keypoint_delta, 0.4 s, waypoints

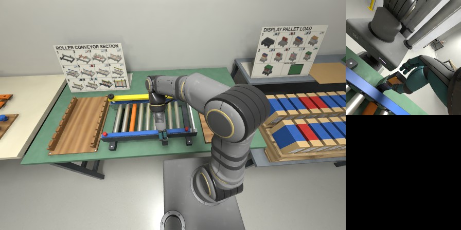R -42 508 256, 2 100 1, 5 1 -100, 39, tips 13 14 104, 20 65 106, 5 65 106. Base. Camera 1466, 0 82 57, 100 0 0

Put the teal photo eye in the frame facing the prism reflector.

R523464525510499504492499495t500500500i500500500m500500500 B500500500
